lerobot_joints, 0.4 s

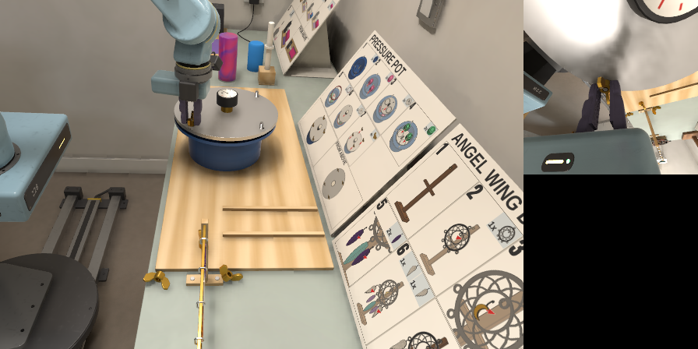R joints -2 25 -6 111 -10 52 83, 520 -19 137, 0 0 -100, 98 -21 0, 14. Torso joints 448. Base. Camera 565 -737 549, 11 79 -60, 99 -8 8
{"j1.pos": -2.3, "j2.pos": 24.8, "j3.pos": -5.9, "j4.pos": 110.6, "j5.pos": -10.5, "j6.pos": 52.0, "j7.pos": 83.3, "grip.pos": 20, "t1.pos": 448.0, "forward.pos": 0.0, "left.pos": 0.0, "turn_left.pos": 0.0}

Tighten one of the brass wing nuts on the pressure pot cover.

{"j1.pos": -5.7, "j2.pos": 24.8, "j3.pos": -10.7, "j4.pos": 110.8, "j5.pos": -7.4, "j6.pos": 52.2, "j7.pos": 97.9, "grip.pos": 0, "t1.pos": 448.1, "forward.pos": 0.0, "left.pos": 0.1, "turn_left.pos": 0.0}
